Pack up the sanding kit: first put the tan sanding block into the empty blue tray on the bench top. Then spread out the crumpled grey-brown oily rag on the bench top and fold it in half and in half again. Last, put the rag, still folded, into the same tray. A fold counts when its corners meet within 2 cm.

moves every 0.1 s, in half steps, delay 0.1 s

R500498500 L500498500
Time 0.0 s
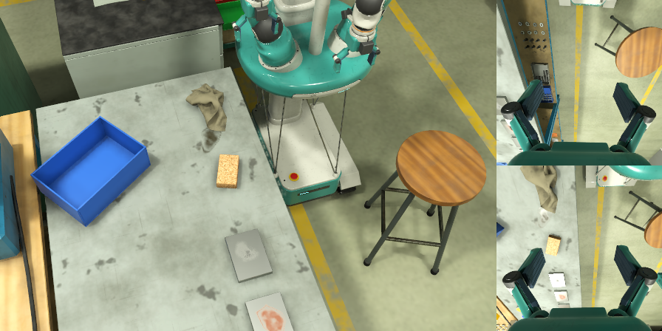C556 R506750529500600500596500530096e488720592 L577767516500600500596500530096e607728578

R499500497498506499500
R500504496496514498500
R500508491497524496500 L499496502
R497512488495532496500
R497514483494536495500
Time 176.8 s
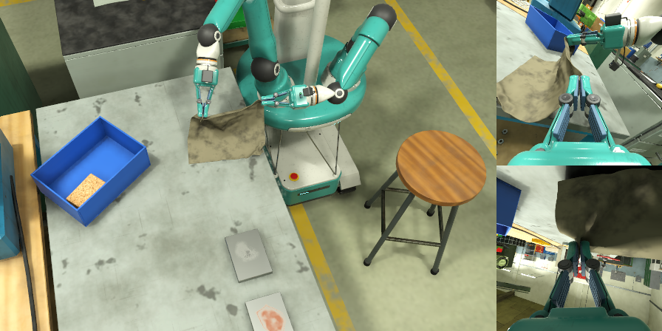C556 R466805504491563423598521506002e503768613 L515808519401499485488450586002e610777580

R509500504 L500500522500506500500
R506498505 L499498520
R505496503 L501498512
L502498505500502500500
hold
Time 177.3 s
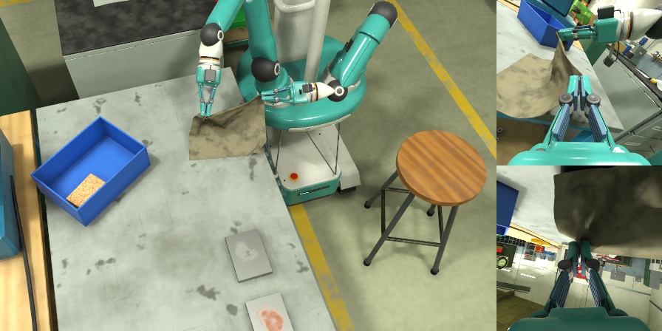C556 R468806505491563423598521506002e503768615 L515809524401499489491450586002e610776582

hold
hold
hold
R496502505 L498500499503500499500
R492508507503502499500 L497506496506500501500
R490512511504502500500 L495510491511498501500
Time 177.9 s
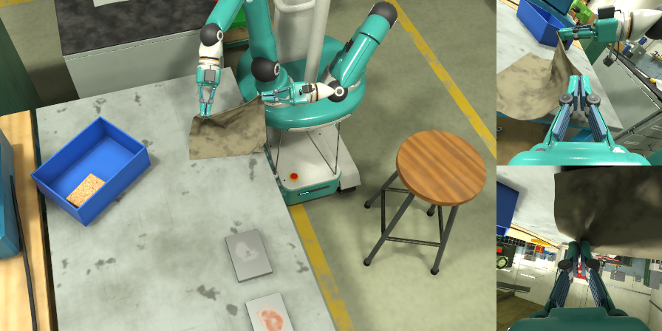C556 R467806505491564423598521506002e503768615 L515809524401500489491449585002e610776582

R488514512506504501500 L496514485514498502500
R488516512506504501500 L495514482516498503500
R487520509508504502500 L496514480517498501500
R488520503511504501500 L496516480519498502500
R490520498511502501500 L499516479522496504500
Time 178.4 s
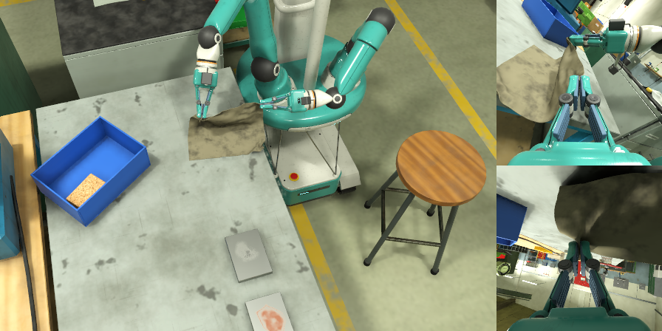C556 R464812508489569428598521504002e504768614 L514814519401500488491437577002e608778578

R493518492512500499500 L500518478522494504500
R494516488512500499500 L499518479522494504500
R496516485512500499500 L499518479523494502500
R500518482512500499500 L501516480523494502500
R500518482512500499500 L502514481522494504500
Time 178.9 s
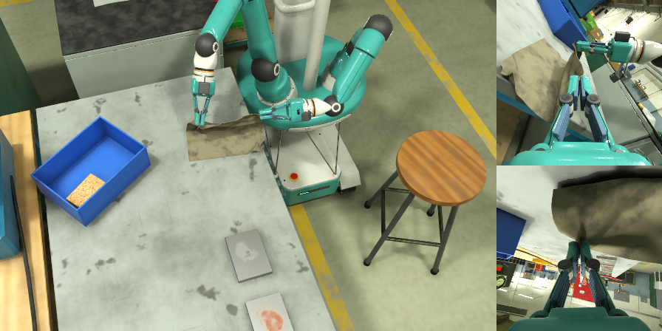C556 R463818505489576436598519507002e500767608 L514820513402499482490421561002e607782573

R499516479512500499500 L501514479522496504500
R499514479512500497500 L500514476522496504500
R500514478512500497500 L499516475522494504500
R501514479514500498500 L501516479524492505500
R503514479514500498500 L503516479523492507500
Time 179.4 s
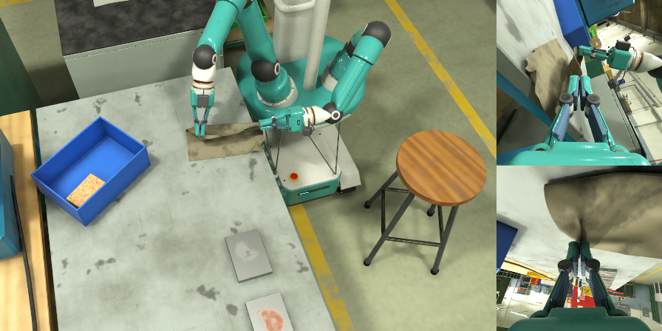C556 R463823499491584446598516509002e494768598 L514825507403499477491409541002e605785569

R503514479514500498500 L503514479522492506500
R502516477513500500500 L504512478522492506500
R501512479512500499500 L503510479520492505500
R503508484510500498500 L501510483516494503500
R503504488507500499500 L499506488512496503500
